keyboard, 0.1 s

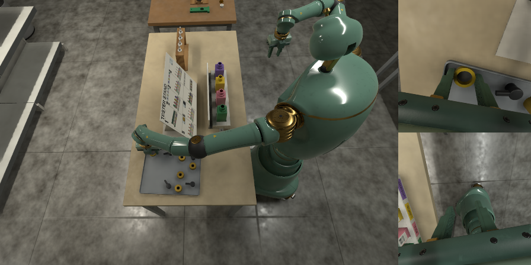R 387 870 923, 0 100 0, 98 0 18, 40. L -283 1053 422, -1 100 0, 100 1 0, 39. Base. Camera 1071, -3 89 45, 100 3 0

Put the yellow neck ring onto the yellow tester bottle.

L> d1 r7 s1 x5
